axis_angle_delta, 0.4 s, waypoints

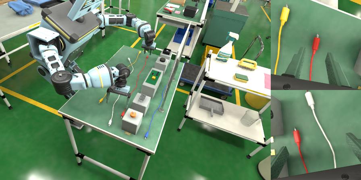R 578 -322 65, 3 -34 -94, -100 -9 0, 110. L 571 338 65, -3 34 -94, 100 8 0, 39. Base. Camera 837 -934 816, -18 70 -69, 93 34 10

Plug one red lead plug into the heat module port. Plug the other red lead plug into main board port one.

right position: 0.6 -1.7 -4.4
left position: -0.3 1.7 -5.0; rotation: 0.02 0.06 1.00 0.5; gripper: 3.5
base: 0.0 0.0 0.0
